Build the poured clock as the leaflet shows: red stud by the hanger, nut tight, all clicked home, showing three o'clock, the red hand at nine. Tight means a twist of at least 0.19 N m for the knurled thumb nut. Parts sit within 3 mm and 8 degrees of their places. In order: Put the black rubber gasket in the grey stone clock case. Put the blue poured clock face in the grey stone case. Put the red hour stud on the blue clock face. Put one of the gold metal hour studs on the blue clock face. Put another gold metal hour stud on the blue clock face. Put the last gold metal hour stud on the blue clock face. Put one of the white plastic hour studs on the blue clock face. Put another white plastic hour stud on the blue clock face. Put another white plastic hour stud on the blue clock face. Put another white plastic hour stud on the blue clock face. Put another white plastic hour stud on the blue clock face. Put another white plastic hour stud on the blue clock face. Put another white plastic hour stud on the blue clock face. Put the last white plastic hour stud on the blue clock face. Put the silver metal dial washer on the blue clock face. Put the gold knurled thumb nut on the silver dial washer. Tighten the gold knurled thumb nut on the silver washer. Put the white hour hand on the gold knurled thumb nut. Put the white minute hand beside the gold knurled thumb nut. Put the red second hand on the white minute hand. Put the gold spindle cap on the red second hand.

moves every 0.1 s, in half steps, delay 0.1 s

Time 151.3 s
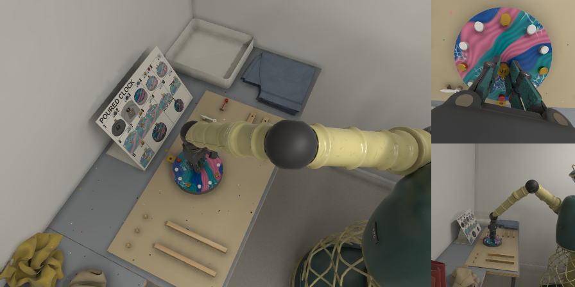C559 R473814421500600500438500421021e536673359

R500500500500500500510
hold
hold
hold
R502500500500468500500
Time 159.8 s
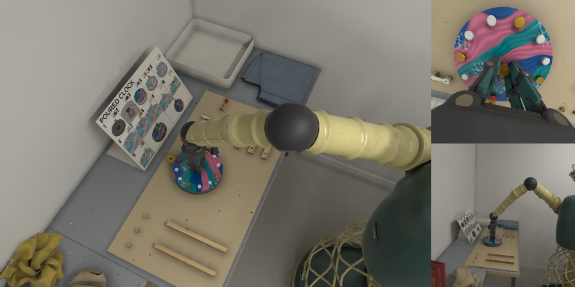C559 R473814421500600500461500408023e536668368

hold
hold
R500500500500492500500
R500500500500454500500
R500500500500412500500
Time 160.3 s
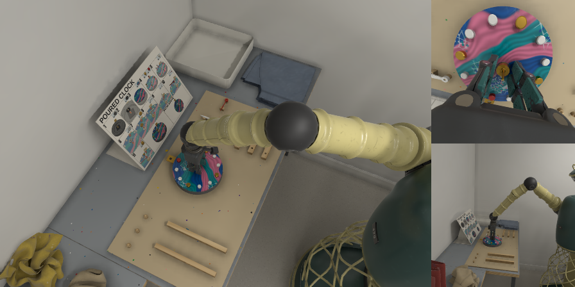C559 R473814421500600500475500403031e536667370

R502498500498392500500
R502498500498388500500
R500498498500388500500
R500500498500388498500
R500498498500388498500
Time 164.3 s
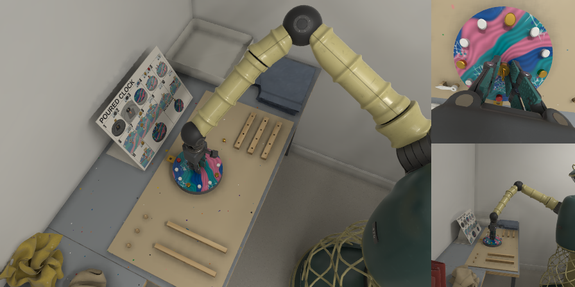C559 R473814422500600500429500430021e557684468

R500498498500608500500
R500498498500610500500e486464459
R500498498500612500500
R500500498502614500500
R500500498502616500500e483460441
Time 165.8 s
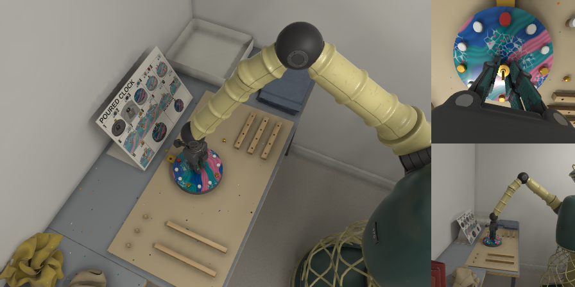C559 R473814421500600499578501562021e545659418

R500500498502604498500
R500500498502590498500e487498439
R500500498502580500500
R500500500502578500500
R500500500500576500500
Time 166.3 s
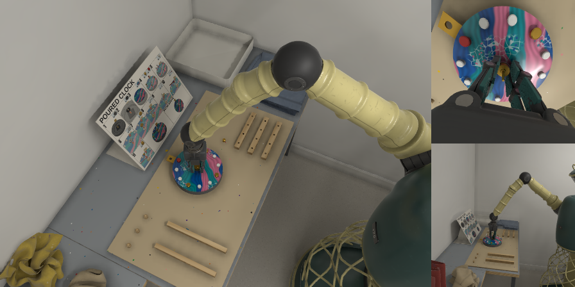C559 R473814421500600500597500476023e541659402

R500500498500574500500
R500500498502572500500
R500500498502568500490
R500500498502562500500
R500500500500558500500e496506468
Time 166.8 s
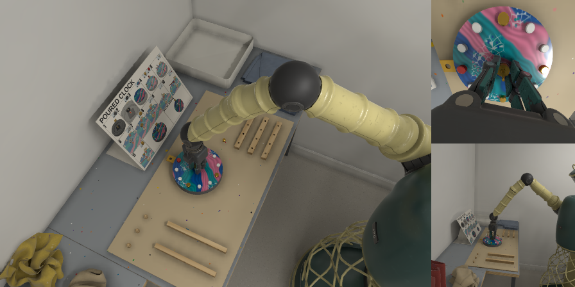C559 R473814421500600500565500424022e539661388

R500500500500554500500
R500500500500550500500
R500500498502544500500
R500500498502538500500
R500500498500522500500
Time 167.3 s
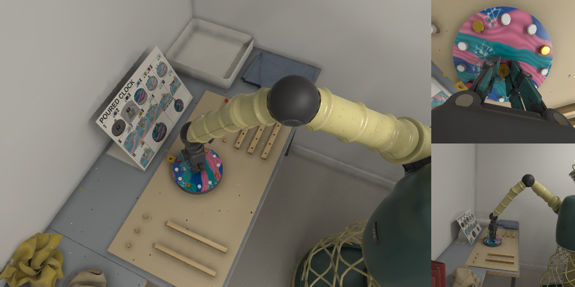C559 R473814421500600500529500404021e538663380

hold
hold
R500500500500528500500
R500500500500552500500
R500498498502540500500
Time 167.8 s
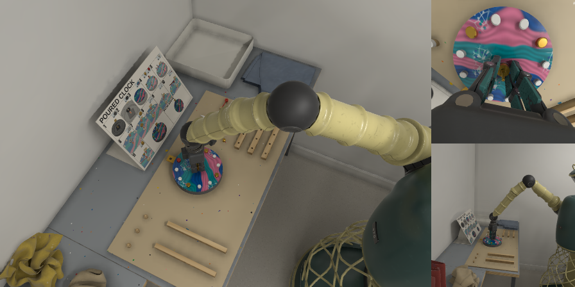C559 R473815421500600499506499400021e537665377

hold
hold
R500498500500530502500
R500498500500554502500
R500498498500542500500
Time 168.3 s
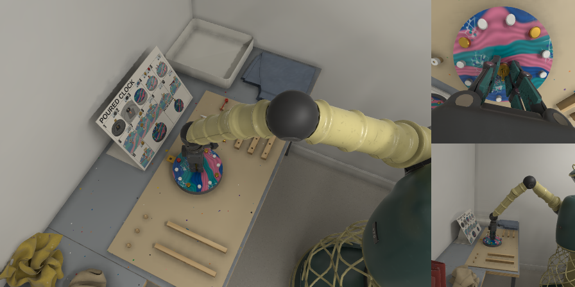C559 R473814421500600499484499401022e537666372

hold
hold
hold
R500500498500502500515
R500500498500502500508
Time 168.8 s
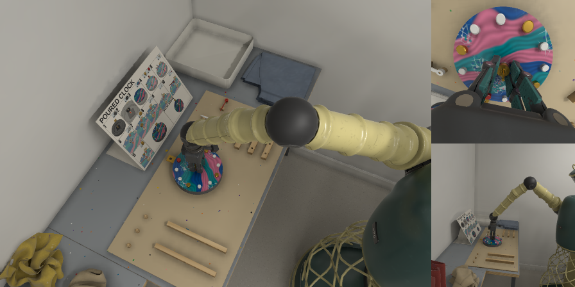C559 R473814421500600500477500403035e536667370

R500500500
hold
hold
hold
R500490500
R500476500
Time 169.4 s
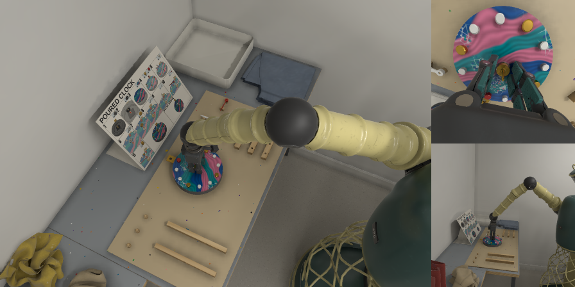C559 R473814421500600500476500403031e537667370

R500458500e518472495
R502440500500498500500e524464493
R500440508500490500500e522466501
R495456524500476500500e515474523
R492478544500458500500e505482552
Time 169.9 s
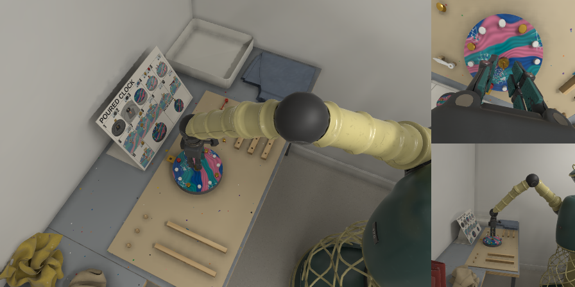C559 R473802422500600500482500402031e542659371

R489494561500440500500e500488580
R486500571500428498500e497494596
R486500573500424498500e499498602
R486498573498424500500e503500600
R486498573498424500500e507504598
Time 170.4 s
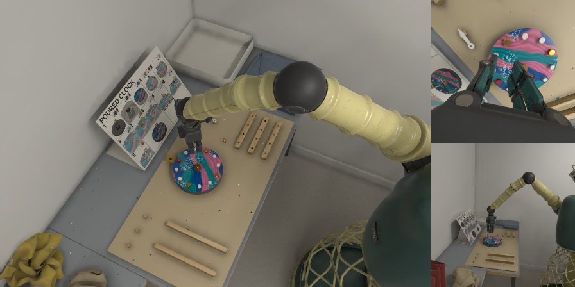C559 R469800441500600500547499412031e542658395

R486506573500426500500e507510597
R486520567500432502500
R489542555500442502500
R494566540500458500500
R495574524500474500500
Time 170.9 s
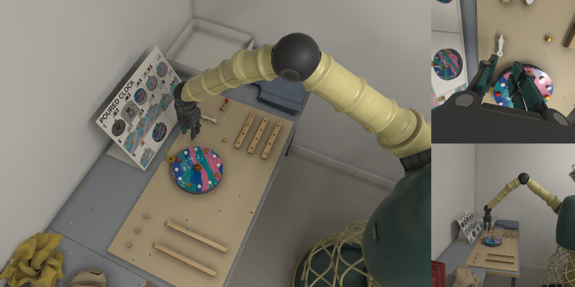C559 R466807457500600500586500449031e541665418

R497568510500488500500
R500550502
R502534498
R502518498
R500506500
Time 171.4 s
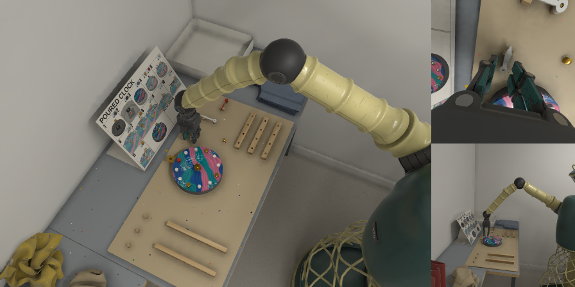C559 R466821460501600500590499456031e537674422

hold
hold
R500498498500500500469
hold
hold
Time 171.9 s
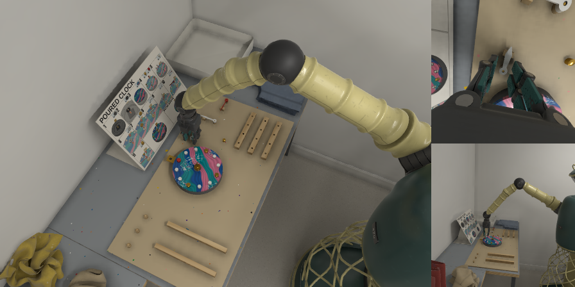C559 R466821460500600500590499456011e537674422

hold
hold
hold
R500496500
R500482500
R502460498
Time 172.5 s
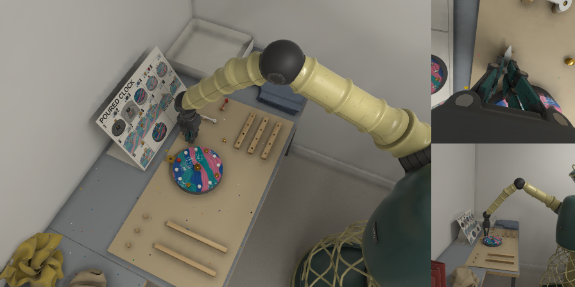C559 R466820460500600500590499456011e537673421

R502430492
R505410478500498500500
R511412448
R516428419500496500500
R521454397e524446433
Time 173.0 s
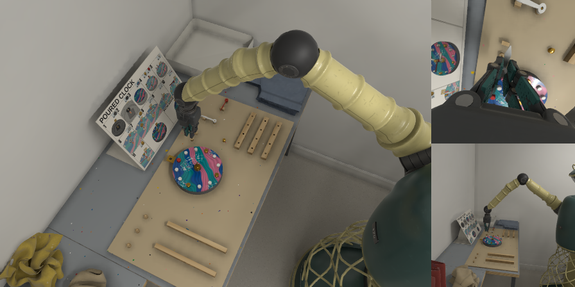C559 R467802452499600500591500458011e545657412

R524478389500496498500e518460433
R522500395500496498500e509476438
R519512409500496498500
R514518433
R508518456498498500500
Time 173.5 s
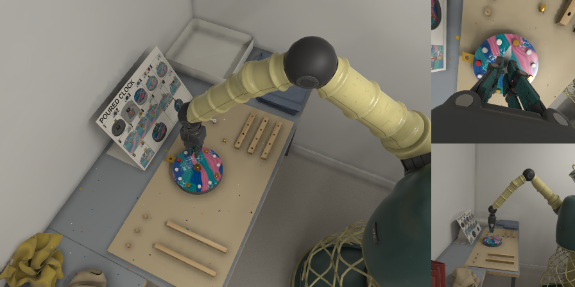C559 R473799425500600500592500461011e547651396

R505514480
hold
hold
hold
R498500496
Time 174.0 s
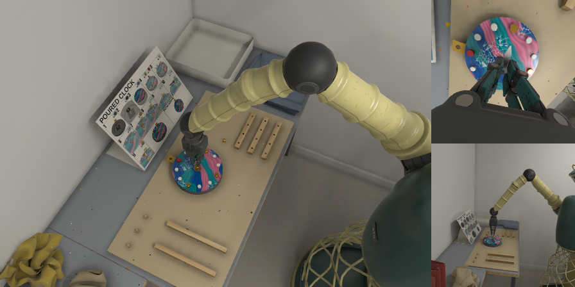C559 R474801422500600499592500461011e547651396

R496504494
R496510494
R498514496
R500514498
R502512500
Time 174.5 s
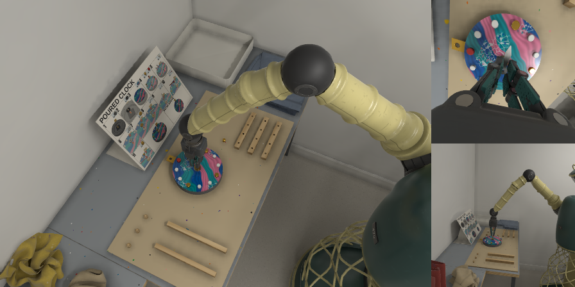C559 R473804421500600500592500462011e545653395

hold
hold
hold
hold
R500508500
R500518500
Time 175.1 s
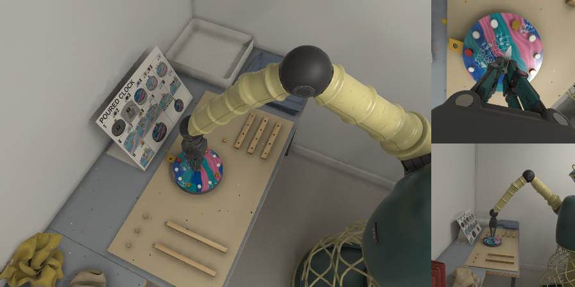C559 R473805421500600500592500462011e544654396

R500528498
R500530498
R500524498
R500516498
hold
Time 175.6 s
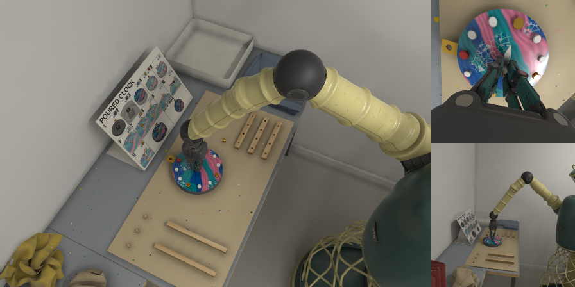C559 R473812421500600500592500461011e542658396

R500504498
hold
hold
R500504498500500500518
hold
hold
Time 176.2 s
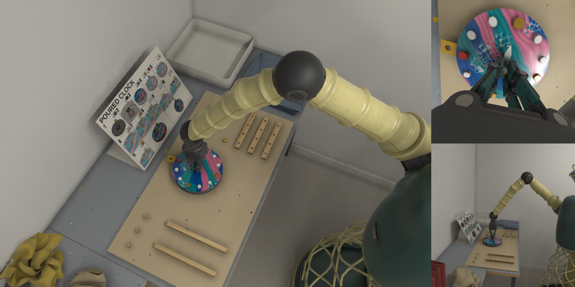C559 R473812421500600500592500462023e541658396

hold
R502490500
R500474500
R500456502500502500500
R504444508500506500500
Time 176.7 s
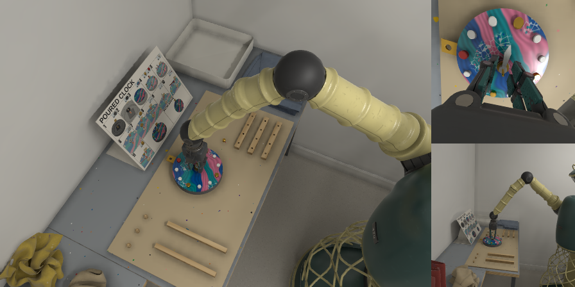C559 R473807421500600500592500461029e543655395

R511450527500520500500
R515470553500542500500
R522488579500560500500
R527496598500574500500e499502522
R531498604500580500500e495508524
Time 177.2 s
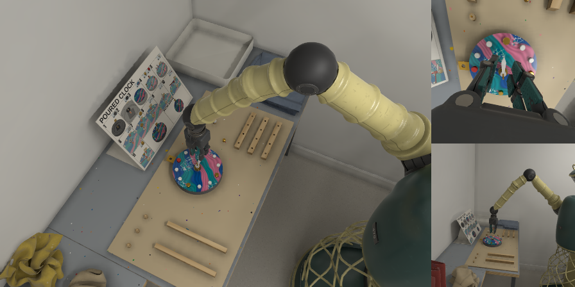C559 R477800434500600499573500432029e547651398

R533500604502582500500e491514520
R533500604502582500500
R530500606502580500500
R529504604502578500500
R529512600502578500500
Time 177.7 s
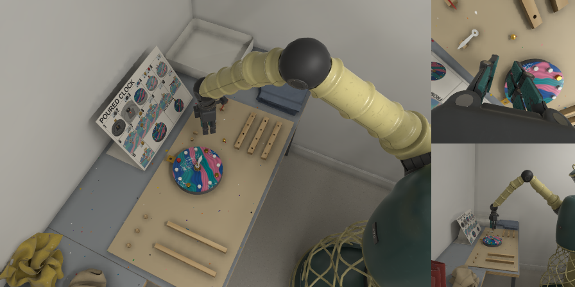C559 R486800466500600499498499400029e544656404

R526534585502568500500
R520562567502552500500
R514578543500532500500
R507576520500516500500
R502558506
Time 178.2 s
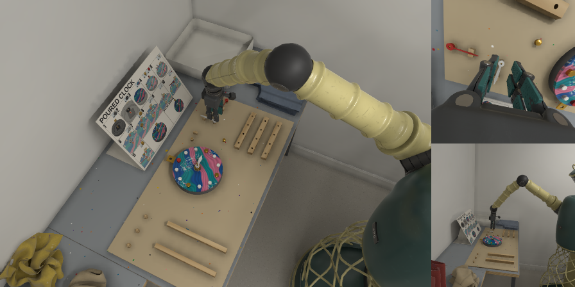C559 R491814481500600499458499409029e536670413

R502538498
R500520496
hold
hold
hold
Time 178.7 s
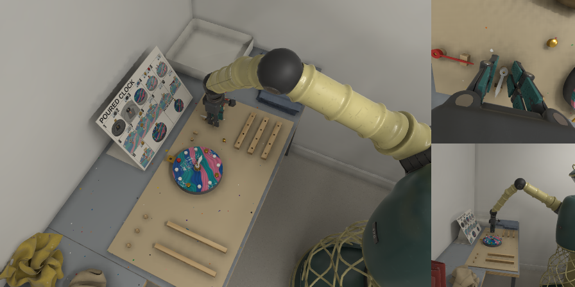C559 R491822481500600499457499410029e535674414

hold
R498498498
R494500498
hold
R498498498
hold
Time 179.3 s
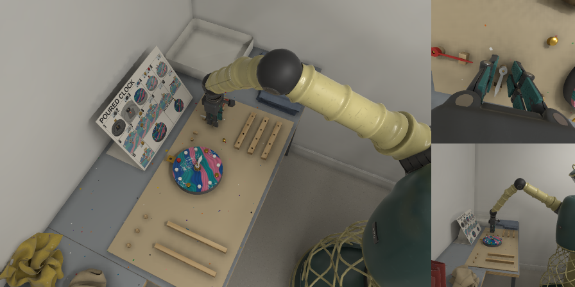C559 R490822481500600500457500410029e534674414

hold
R500500498500500500471
hold
hold
hold
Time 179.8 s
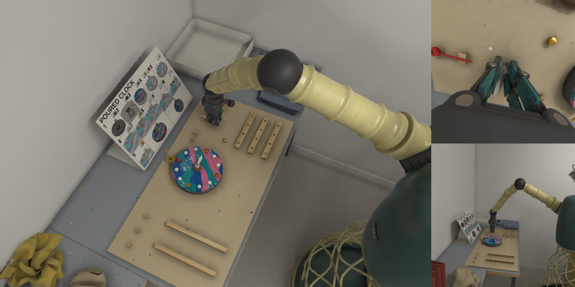C559 R490822481500600500457500410011e534674414

R500496500
R500482500
R500462498
R500434492
R497412480
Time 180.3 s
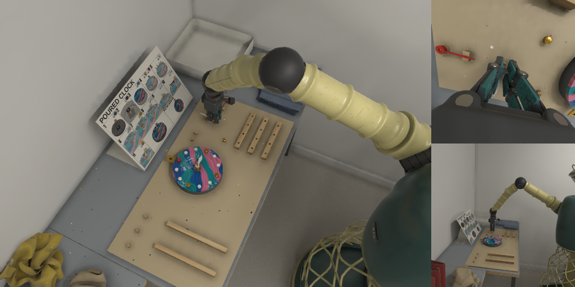C559 R490811480499600500457499410011e537669411

R488412453
R480426425
R473452404
R472474394500498498500
R470490390e504490420
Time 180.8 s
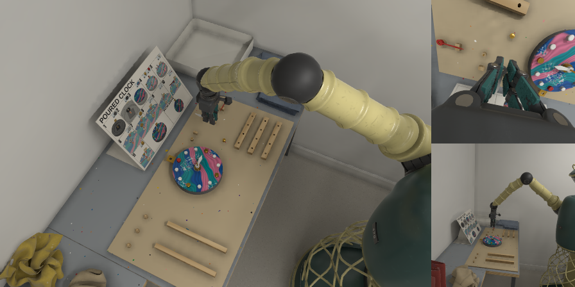C559 R483797457500600500458500409011e541659391

R470498390500498500500
R470500390
R472500392500498500500
R473506400
R476512415
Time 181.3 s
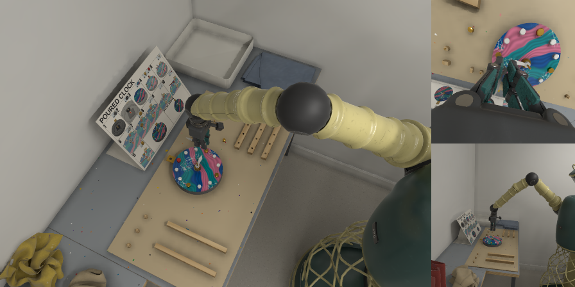C559 R476798429500600501459501409011e542659370

R481518437498498500500
R488520459
R495514480
hold
hold
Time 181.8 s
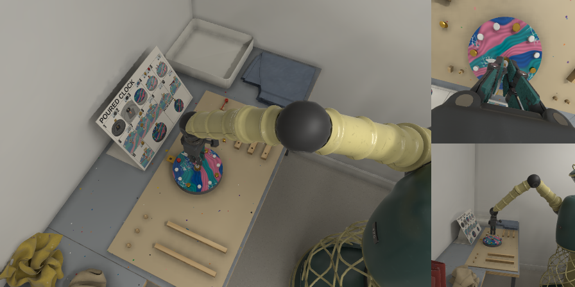C559 R473801422500600500460500408011e541662364

hold
hold
hold
R500500502
hold
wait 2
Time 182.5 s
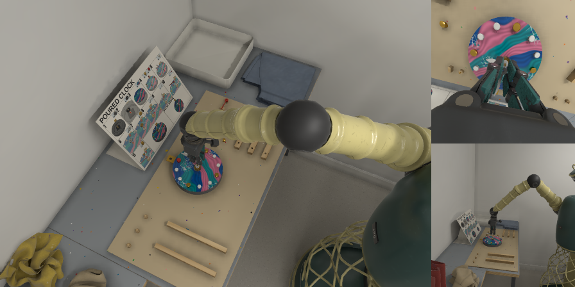C559 R473801422500600500460500408011e541662364

R498500496
R496504492
R498510492500498500500
R500516496
R500516500
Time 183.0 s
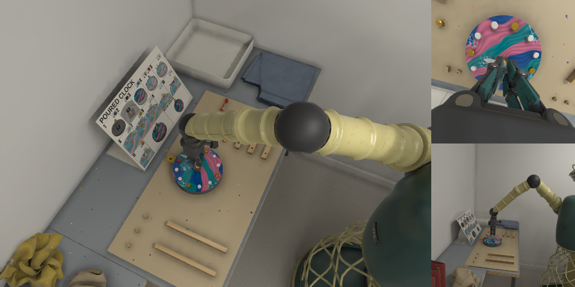C559 R473803421500600500461500408011e540663364

R500512500
hold
R500500500
hold
R500500500
hold
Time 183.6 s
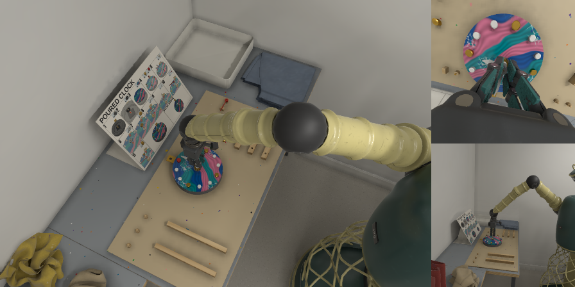C559 R473805421500600500461500408011e540664364

R500506498
R500512500
R500520500
R500522500
R500518500
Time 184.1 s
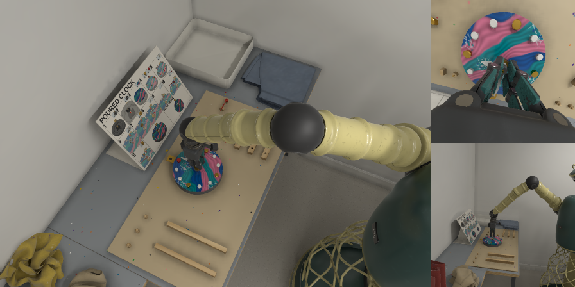C559 R473810421500600500461500408011e538666365

R500512498
hold
hold
R500506500500500500518
hold
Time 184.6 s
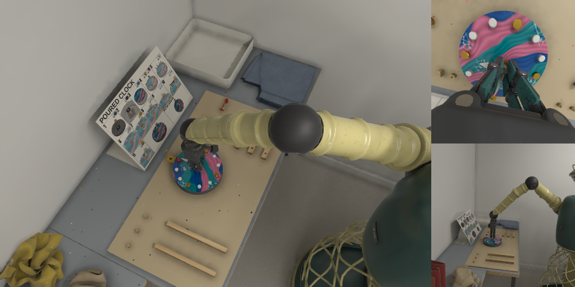C559 R473810421500600500461500408015e538667365

hold
hold
R500492500
R500474500
R502458506500498500500
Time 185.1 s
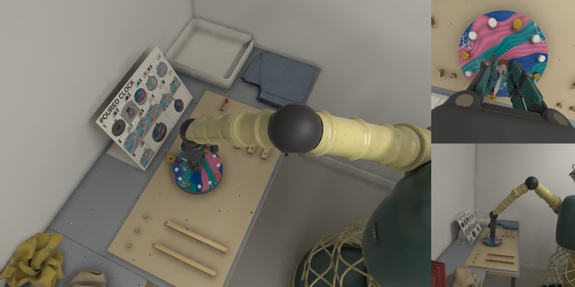C559 R473807421500600500461500408029e538666365

R507450516500492500500
R516460541500480500500
R524478571500464500500
R533494594500454500500
R537500604498450500500
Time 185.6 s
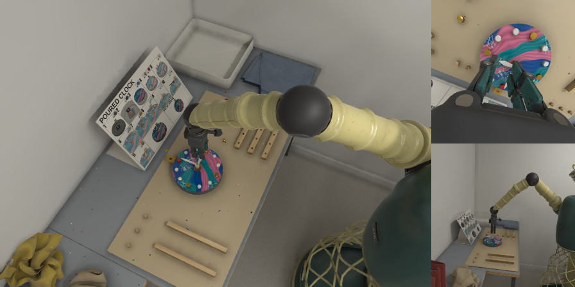C559 R478800435500600500484500401029e542657378

R538500606498446498500
R538498606500446498500
R538498608502446500500
R538498608500446500500
R538498608500446500500e534490618
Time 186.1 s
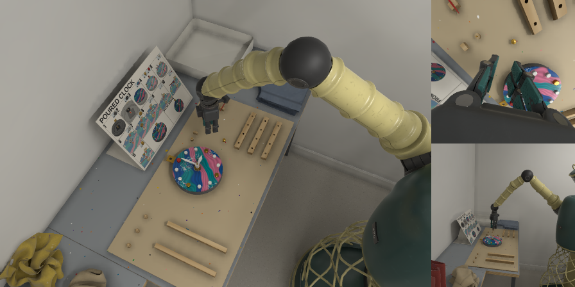C559 R489800467500600499538499408029e547653408

R536500606500448500500
R536500606500448500500
R536498606500446500500
R537502604500448500500
R537512602500450500500
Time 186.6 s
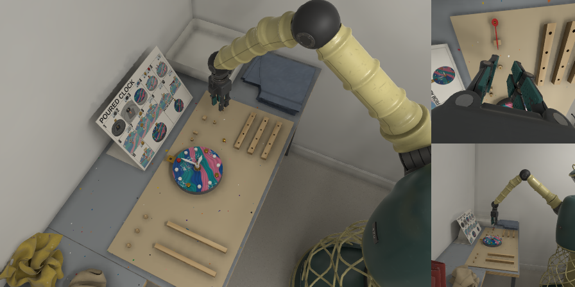C559 R498801493500600499575499433029e558653438

R531534588502456500500
R522560567502466500500
R514574543500478500500
R507572520500488500500e494550544
R504558506
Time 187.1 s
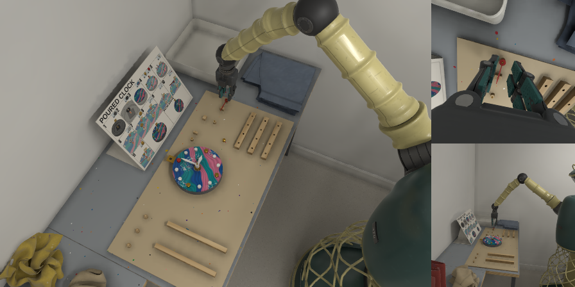C559 R504816510501600499590499457029e561665457

R502538498
R500518496
R500506498
hold
hold
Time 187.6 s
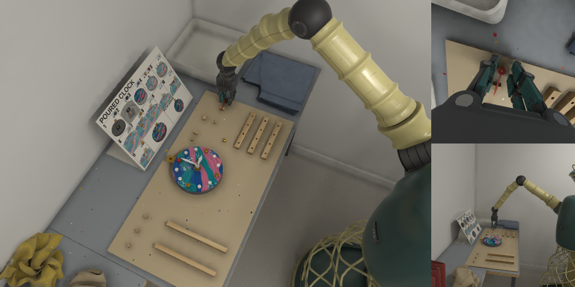C559 R505822510500600500590499457029e559669459

hold
hold
R500498498
R500498496
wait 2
R500498498
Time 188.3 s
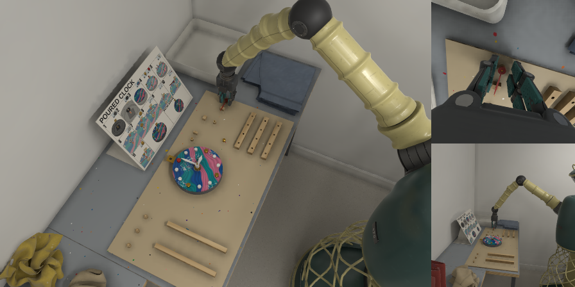C559 R504822510500600500590500457029e559669458

hold
R500498498500500500471
hold
hold
hold
R502496498
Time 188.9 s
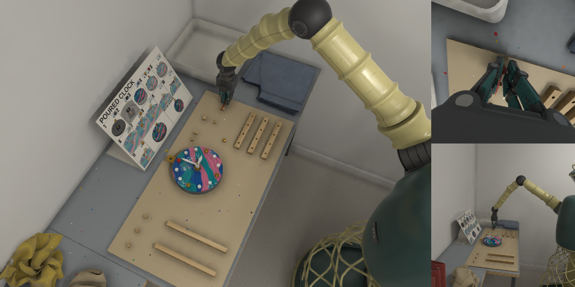C559 R504821510500600500590500457011e559669458

R502484498
R502464498
R500436494
R495416484
R486414457
